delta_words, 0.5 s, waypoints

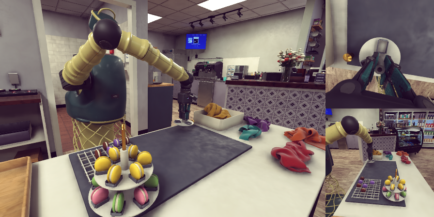R 141 281 945, 0 100 0, -85 0 -52, 17. Camera 1180, 1 24 97, 100 -2 0

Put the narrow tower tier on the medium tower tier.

R left 69 up 103 near 156 ccw 2 close 17
